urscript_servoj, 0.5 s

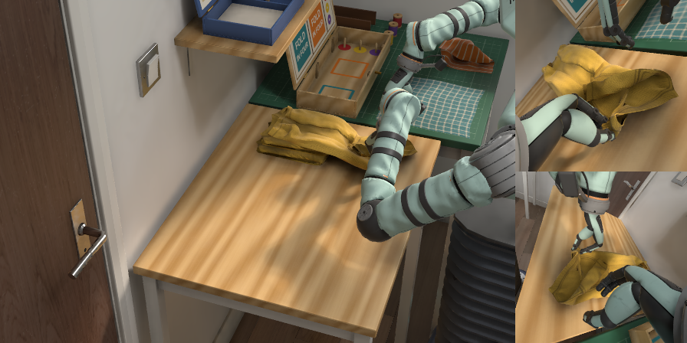R joints 65 74 -54 125 106 -70 31, 424 -161 91, -20 -3 -98, 57 81 -14, 37, tips 13 15 105, 18 64 105, 3 64 105. L joints 55 19 -47 116 90 -141 123, 402 -13 35, -32 -4 -95, -94 15 31, 0, tips 14 -28 106, 19 -41 105, 7 -41 107. Torso joints 189. Base. Camera -100 1563 1268, 38 -69 -61, -88 -47 -1
servoj([1.1331, 1.2996, -0.9397, 2.1798, 1.8489, -1.2139, 0.5472]) # right
rq_move(138) # right
set_thumb([0.013, 0.015, 0.105]) # right
set_index([0.018, 0.064, 0.105]) # right
set_middle([0.003, 0.064, 0.105]) # right
servoj([0.9637, 0.3330, -0.8139, 2.0294, 1.5703, -2.4647, 2.1548]) # left
rq_move(255) # left
set_thumb([0.014, -0.028, 0.106]) # left
set_index([0.019, -0.041, 0.105]) # left
set_middle([0.007, -0.041, 0.107]) # left
set_torso([0.189])
set_base([0.000, 0.000, 0.0000])

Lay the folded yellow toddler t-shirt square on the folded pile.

servoj([1.0618, 1.3053, -0.9316, 2.2728, 1.7190, -1.1461, 0.5395]) # right
rq_move(173) # right
set_thumb([0.013, 0.021, 0.104]) # right
set_index([0.018, 0.059, 0.105]) # right
set_middle([0.003, 0.059, 0.105]) # right
set_thumb([0.015, -0.054, 0.096]) # left
set_index([0.016, -0.028, 0.099]) # left
set_middle([0.004, -0.031, 0.101]) # left
set_base([0.000, 0.000, 0.0003])
